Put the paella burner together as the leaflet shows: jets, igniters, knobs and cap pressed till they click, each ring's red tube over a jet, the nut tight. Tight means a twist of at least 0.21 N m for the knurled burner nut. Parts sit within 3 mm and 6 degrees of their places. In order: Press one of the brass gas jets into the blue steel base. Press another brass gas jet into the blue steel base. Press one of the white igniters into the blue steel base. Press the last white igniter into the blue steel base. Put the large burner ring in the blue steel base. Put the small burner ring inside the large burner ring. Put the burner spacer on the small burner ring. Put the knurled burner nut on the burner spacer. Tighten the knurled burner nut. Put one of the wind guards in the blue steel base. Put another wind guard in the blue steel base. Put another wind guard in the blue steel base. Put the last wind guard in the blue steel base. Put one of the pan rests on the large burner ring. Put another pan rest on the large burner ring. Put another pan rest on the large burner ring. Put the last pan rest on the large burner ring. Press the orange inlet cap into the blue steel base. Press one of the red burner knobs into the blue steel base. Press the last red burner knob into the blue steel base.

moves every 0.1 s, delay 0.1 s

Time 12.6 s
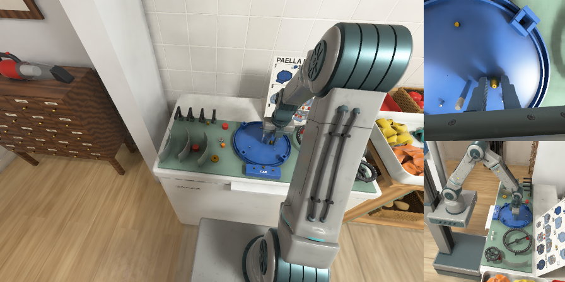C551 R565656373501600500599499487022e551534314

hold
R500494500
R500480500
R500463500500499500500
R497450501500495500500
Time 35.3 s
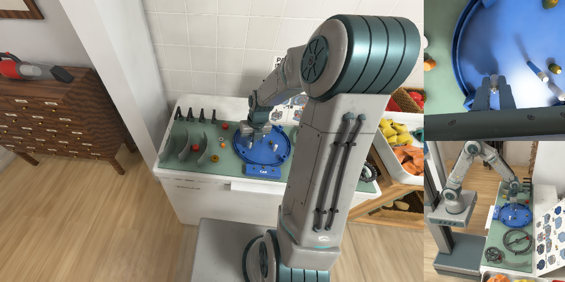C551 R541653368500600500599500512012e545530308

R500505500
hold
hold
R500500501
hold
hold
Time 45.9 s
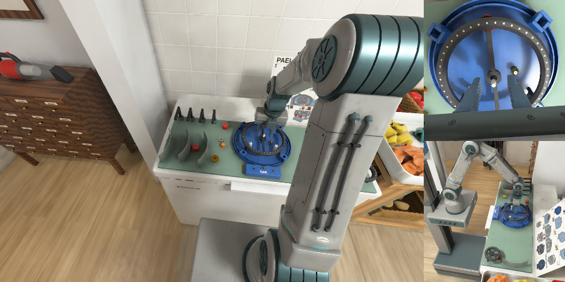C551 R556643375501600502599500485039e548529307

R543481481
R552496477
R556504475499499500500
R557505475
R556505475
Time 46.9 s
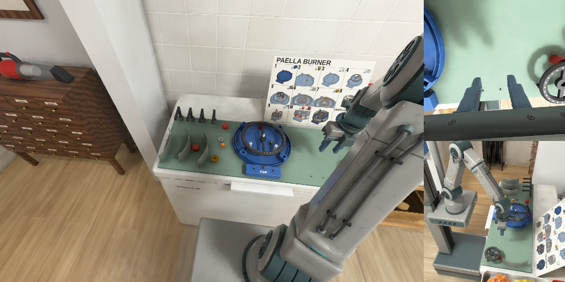C551 R615640348500600501599500486039e568528295

R555506476499500500500
R551505477
R542506481
R530508487
R516506493500499499500
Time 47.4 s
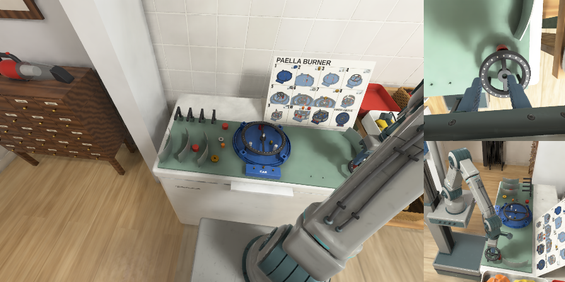C551 R640643337499600501599501486039e581533296

hold
hold
hold
R500508500
R501515499
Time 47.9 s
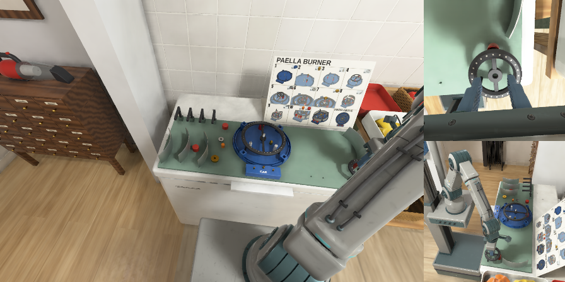C551 R641644336500600501599500487039e582534296

R501515499
R500511499
R499508500
R500507500
hold
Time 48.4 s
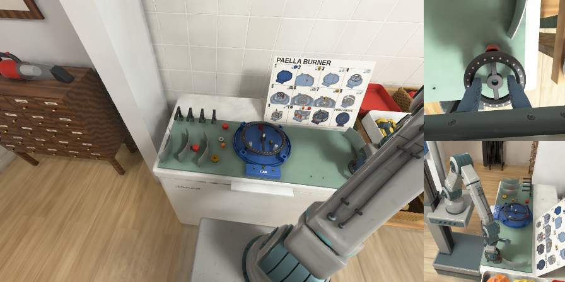C551 R641651336500600501599500487039e584536298

R500501500
R500499500500500500461
hold
R500500500
hold
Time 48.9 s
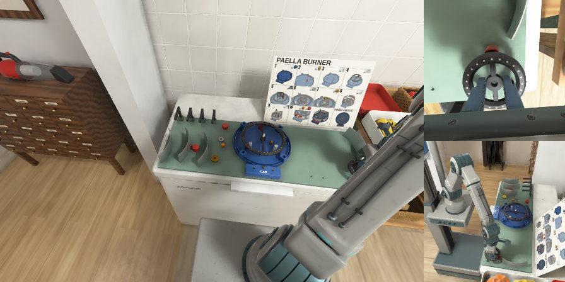C551 R641651336500600501599500487026e585536298

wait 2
R500480500500502500500
R496461502500505500500
R478456510500514500500
R459465518500524500500
R447477524500528500500
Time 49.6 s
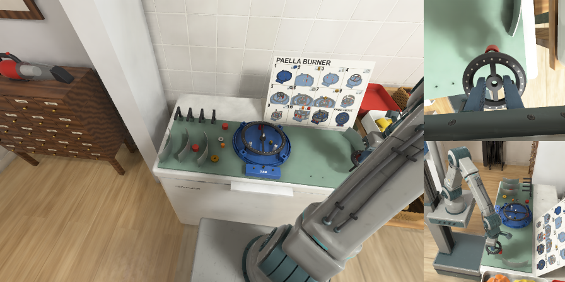C551 R635637339500600501596500472026e577531295

R441486526500528500500
R440491526500529500500
R440492527500529501500
R440492527500529501500
R440492526500529501500
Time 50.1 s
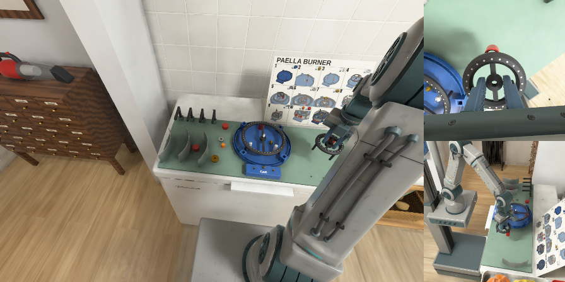C551 R604631353501600500567500426026e559525294

R440492526500529500500
R440492526500529500500
R440493527501529501500
R441496527501529501500
R447507524500528500500
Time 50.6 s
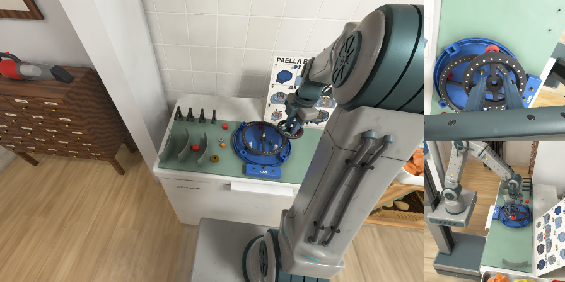C551 R571627368500600500519500402026e548524295

R456520520500526500500
R474528511500517500500
R492529503501508500500
R501518500501503501500
hold
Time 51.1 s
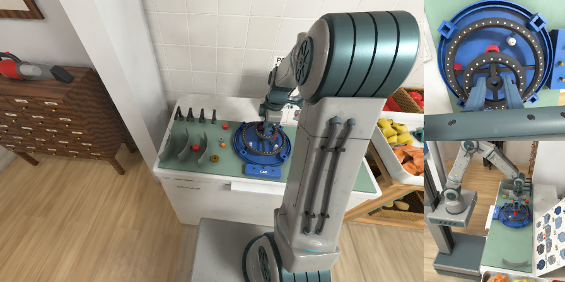C551 R555639375500600500487500401026e541528304

R501499499500500500500
R500499499
hold
R500501500
R500503499
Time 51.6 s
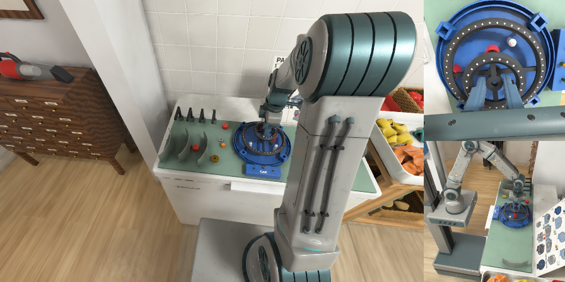C551 R555640375500600500487500401026e541529305

R500505499
R500505499
R500505500
R500504500
R500504500
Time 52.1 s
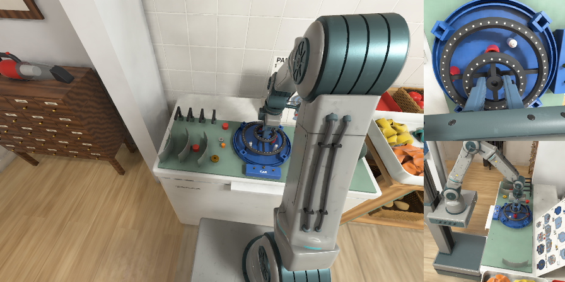C551 R555643375500600500487500401026e541529307

R500505500
R500505500
R500504500
R500504499
R500505499
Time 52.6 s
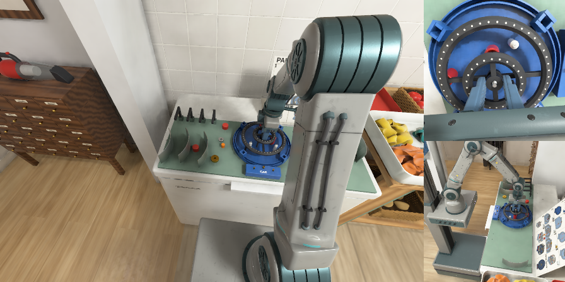C551 R555646375500600500487500401026e541530308

R500505500
R500505500
hold
hold
R500502500500501500515
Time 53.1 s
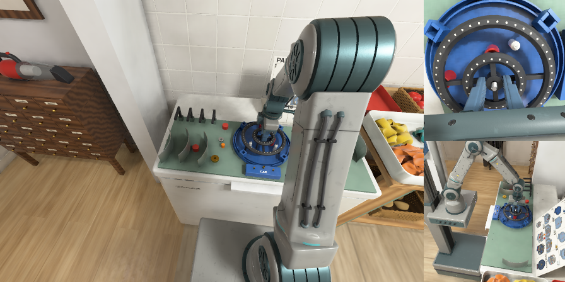C551 R555648375500600500487500401026e541531310

R500502500500501500509
hold
hold
R500492500500498500500
R499476500500493500500
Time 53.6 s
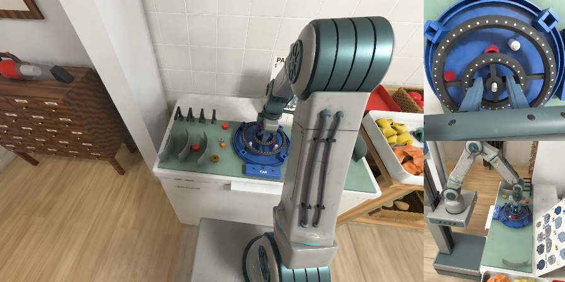C551 R555647375500600500487500401035e541531309

R491466501500485500500
R473473504500474500505
R457487507499465500500
R449501509499462499497
R447509509500462500500
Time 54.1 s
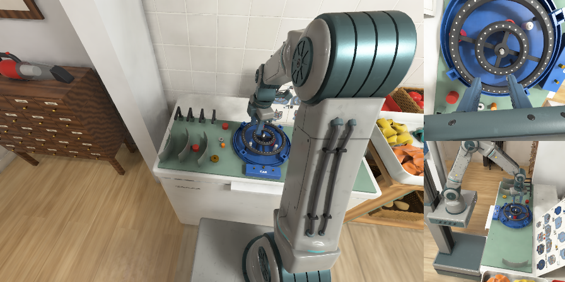C551 R542636377500600500530500405040e540528304

R447513508500462500500
R449516508500463500500
R454522507500463501500
R464528506500468501500
R481531503500478500500
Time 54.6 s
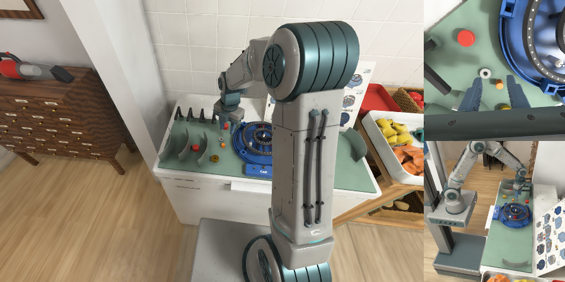C551 R515646381500600500585500447037e533533312

R493526501501488500500
R499513500
R501503499500499501500
hold
hold
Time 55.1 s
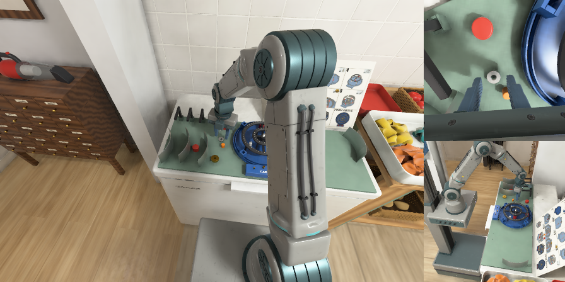C551 R512655382500600500592500462037e531538319

R499508500
R499514499
R499512499
R500505499
R500504500
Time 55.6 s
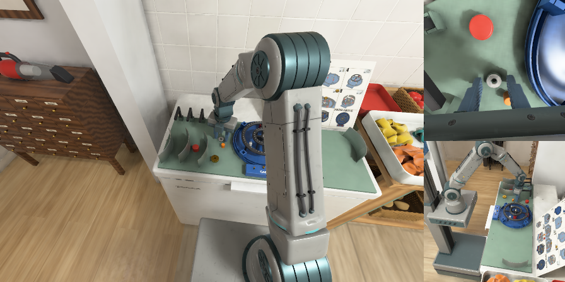C551 R512659382500600500592500461037e531539321

R500505500
hold
R500501500
R500500500500500500463
hold
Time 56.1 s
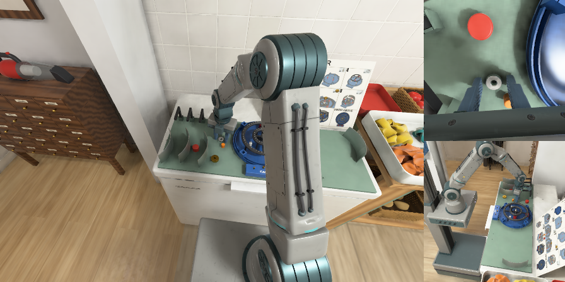C551 R512661382500600500592500461037e530540322

hold
hold
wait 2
R501479500
R504459500500501500500
R521454496500503500500
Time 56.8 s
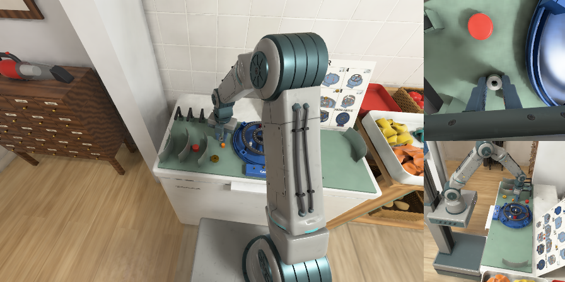C551 R512655382500600500592500461023e532536317

R541461494500504500500
R556471492499505500500
R562480490499505500500
R564487490500505500500
R561492491500504500500
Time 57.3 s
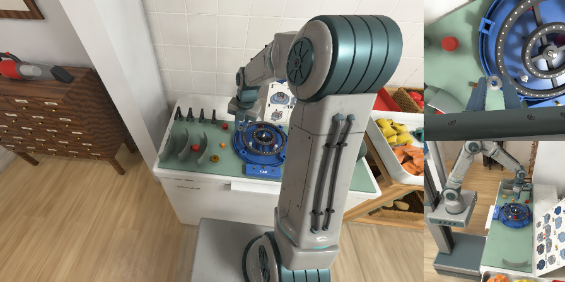C551 R534639378500600500589500455023e541529307

R546503493499503500500
R529512496499503500500
R513511499
hold
hold
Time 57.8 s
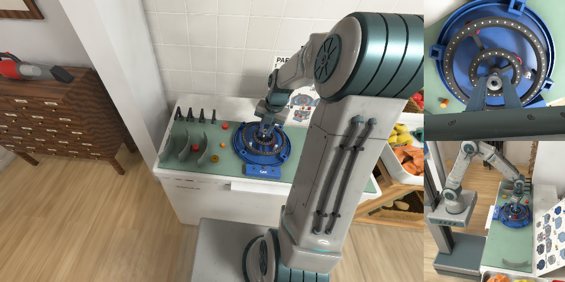C551 R555640375499600499586500449023e548529305

R500500500
hold
R500502499501500499500
R500504499
R500505499
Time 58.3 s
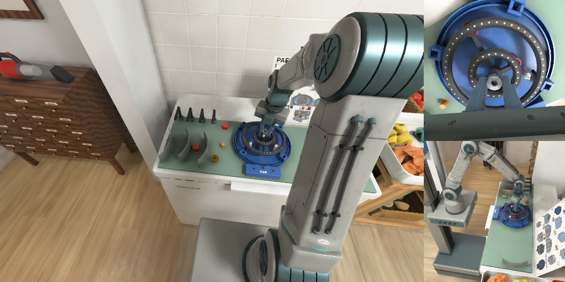C551 R555641375500600500586500449023e547529305

R500505500
R500505500
R500506500
R500506500
R500506500
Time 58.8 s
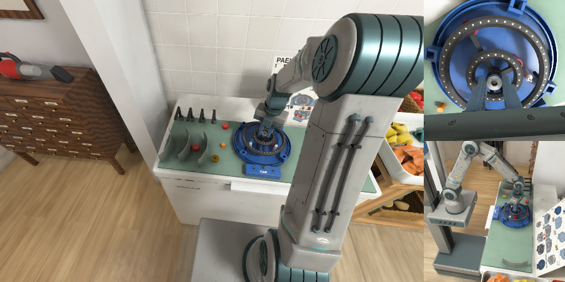C551 R555644375500600500586500449023e548529306

R500505500
R500504500
R500503500
hold
hold
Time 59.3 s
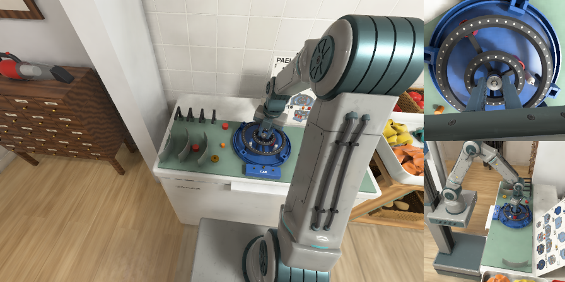C551 R555646375500600500586500449023e548530308

R500500500
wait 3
R500500500500500500514
R500500500500500500510
hold
hold
R500497500500499500500
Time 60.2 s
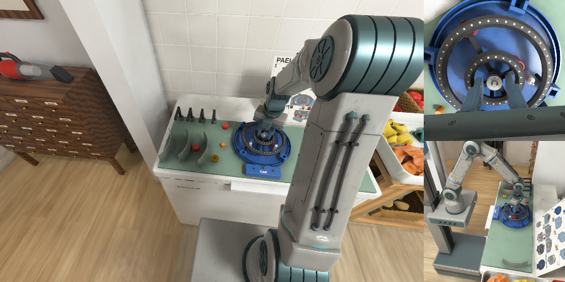C551 R555646375500600500586500449033e548530308

R496482498500493500500
R489469495500486500512
R469474487500476500500
R450489481500469500500
R441500477499466500500
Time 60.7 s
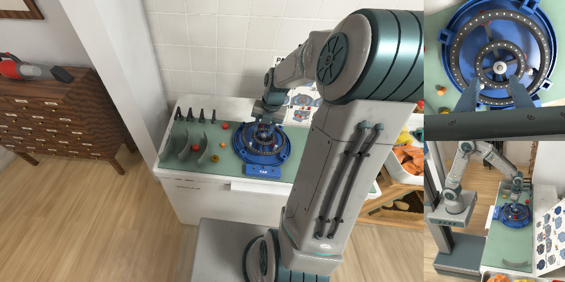C551 R546636371500600501597500475045e544525298

R440503476499465500500
R440505476500465500500
R441508476500465500500
R447518479500466500500
R458528483500469501500
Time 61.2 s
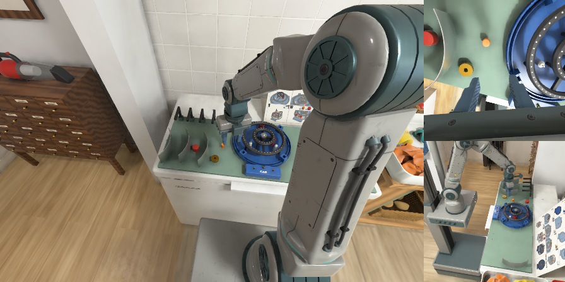C551 R513639359501600501592499539045e537524296

R476533490499480501500
R492531496
R499519500500499500500
hold
hold
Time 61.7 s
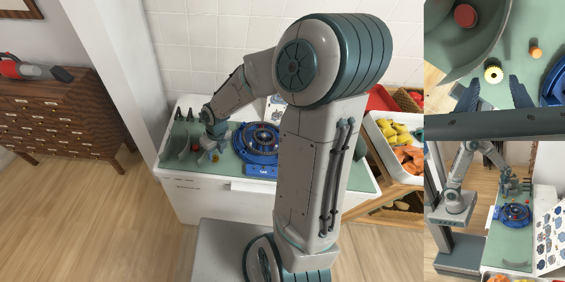C551 R504653355500600500580500560045e534528304

hold
R499508501500495501500
R498514501500491501500
R499515501500493500500
R500511500
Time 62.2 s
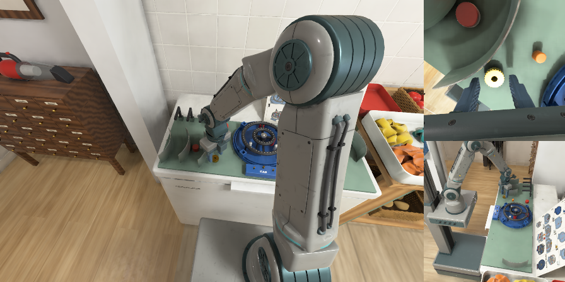C551 R504656355500600500576500566045e534530307

R500508499
R500506500
R500503500
R500501500
hold
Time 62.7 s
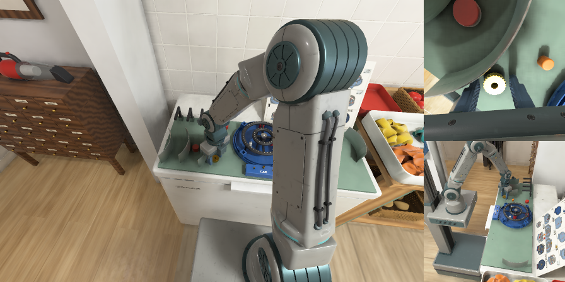C551 R504660355500600500574500567045e533532310

R500500500500500500460
R500500500500500500460
R500500500500500500469
hold
hold
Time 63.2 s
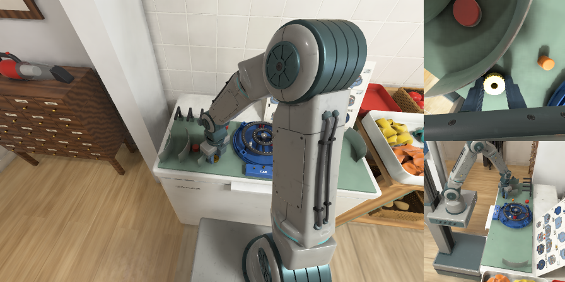C551 R504660355500600500574500567030e533532310

hold
R500480500
R502459501500499500500
R513449504500491500500
R527453510500482500500
R543468518500476500500
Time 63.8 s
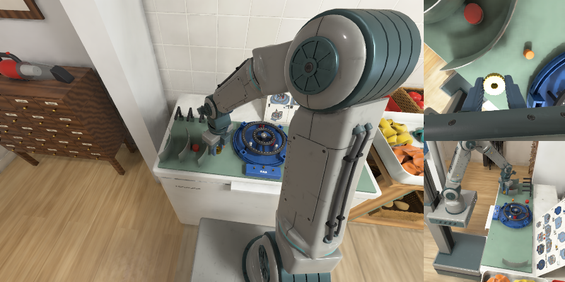C551 R510641357500600501564500577030e539525297

R556484522500472500500
R561492524500471500500
R562495524500471499500
R561496524500471499500
R557498522500473500500
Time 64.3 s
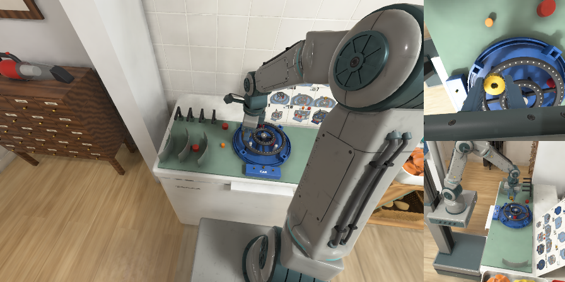C551 R542635370499600500516500599030e552526299

R544506517500478500500
R527513510501483499500
R512511505501490499500
hold
hold
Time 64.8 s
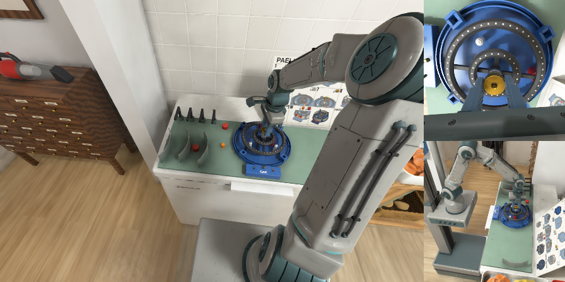C551 R555639375500600500490500600030e559529303

hold
hold
R500502501
R500504501
R500506500
